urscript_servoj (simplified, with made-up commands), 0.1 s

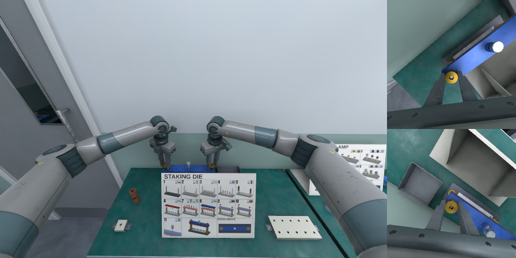R joints 79 25 -85 89 -101 89 -142, 652 -106 982, 1 0 -100, -44 90 -1, 33. L joints 75 29 -78 89 76 -94 -152, 658 150 981, 0 1 -100, -51 -86 -1, 33. Torso joints 809. Base. Camera 147 0 1554, 84 -1 -55, -1 -100 0
right: servoj([1.3805, 0.4422, -1.4910, 1.5572, -1.7568, 1.5601, -2.4837])
right: rq_move(190)
left: servoj([1.3008, 0.5031, -1.3601, 1.5571, 1.3224, -1.6442, -2.6520])
left: rq_move(189)
set_torso([0.809])
set_base([0.000, 0.000, 0.0000])

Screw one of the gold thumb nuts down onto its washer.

right: servoj([1.3781, 0.4412, -1.4950, 1.5552, -1.7565, 1.5637, -2.4833])
right: rq_move(198)
left: servoj([1.3028, 0.5035, -1.3603, 1.5564, 1.3246, -1.6455, -2.6635])
left: rq_move(196)
set_base([0.000, 0.000, -0.0001])
